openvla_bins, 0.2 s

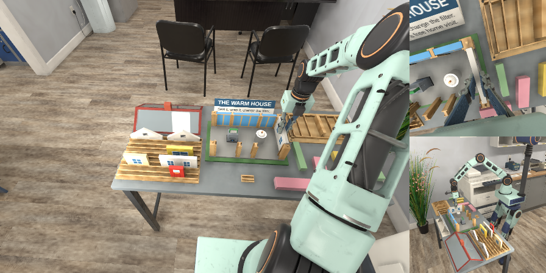R 337 -32 835, 0 63 78, 100 5 -4, 13. Base. Camera 730, 0 -63 -78

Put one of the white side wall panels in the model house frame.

128 131 131 128 128 128 13 128 128 128
